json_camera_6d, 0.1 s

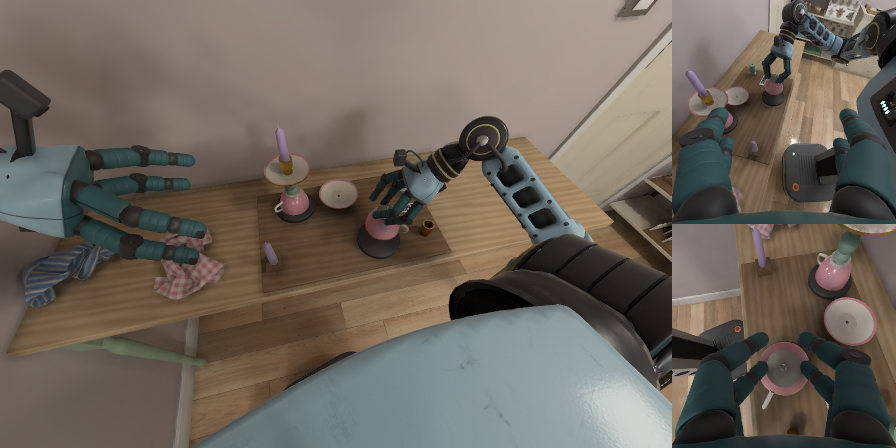R 101 -35 535, -62 47 62, -6 -82 57, 30, tips 19 -23 131, 19 23 131, -19 26 131, -19 -26 131. L -175 -25 282, 77 7 63, 44 66 -61, 112, tips 19 66 131, 19 -66 131, -19 -66 131, -19 66 131. Camera 568, 0 -56 -83
{"right": {"position": [0.101, -0.035, 0.535], "rotation": [-0.780, -0.322, -0.537, -0.055, -0.819, 0.571], "gripper": 0.030, "thumb": [0.019, -0.023, 0.131], "index": [0.019, 0.023, 0.131], "middle": [-0.019, 0.026, 0.131], "ring": [-0.019, -0.026, 0.131]}, "left": {"position": [-0.175, -0.025, 0.282], "rotation": [0.459, -0.747, -0.481, 0.435, 0.661, -0.611], "gripper": 0.112, "thumb": [0.019, 0.066, 0.131], "index": [0.019, -0.066, 0.131], "middle": [-0.019, -0.066, 0.131], "ring": [-0.019, 0.066, 0.131]}}

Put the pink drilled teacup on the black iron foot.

{"right": {"position": [0.102, -0.010, 0.570], "rotation": [-0.785, -0.314, -0.534, -0.054, -0.824, 0.564], "gripper": 0.031, "thumb": [0.019, -0.023, 0.131], "index": [0.019, 0.023, 0.131], "middle": [-0.019, 0.004, 0.124], "ring": [-0.019, -0.004, 0.124]}, "left": {"position": [-0.174, -0.025, 0.282], "rotation": [0.459, -0.746, -0.482, 0.435, 0.662, -0.611], "gripper": 0.112, "thumb": [0.019, 0.066, 0.131], "index": [0.019, -0.066, 0.131], "middle": [-0.019, -0.066, 0.131], "ring": [-0.019, 0.066, 0.131]}}
